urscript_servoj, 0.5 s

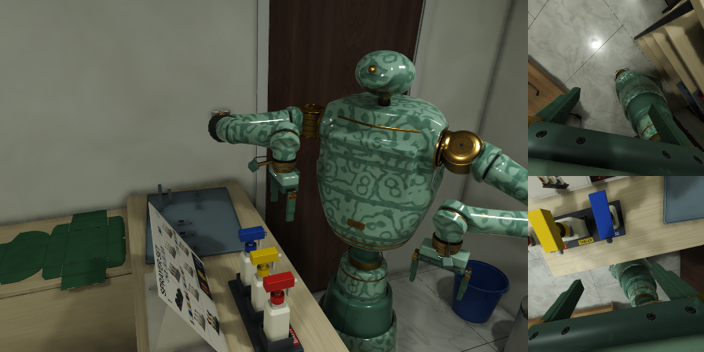R joints 94 41 -81 123 137 -121 159, 367 -148 1130, 1 -1 -100, -58 -81 0, 110. L joints 45 74 -60 143 103 -108 101, 270 283 992, 0 0 -100, 0 -100 0, 110. Torso joints 410. Base. Camera 1215 376 1694, -74 -52 -42, -58 82 1
servoj([1.6466, 0.7208, -1.4109, 2.1489, 2.3847, -2.1163, 2.7810]) # right
rq_move(1) # right
servoj([0.7790, 1.2898, -1.0532, 2.5017, 1.7900, -1.8874, 1.7591]) # left
rq_move(0) # left
set_torso([0.410])
set_base([0.000, 0.000, 0.0000])

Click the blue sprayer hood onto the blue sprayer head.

servoj([1.6888, 0.7145, -1.4478, 2.1680, 2.3876, -2.0698, 2.7816]) # right
rq_move(0) # right
servoj([0.7811, 1.2908, -1.0523, 2.5036, 1.7934, -1.8887, 1.7605]) # left
set_torso([0.409])
set_base([0.000, 0.000, -0.0002])
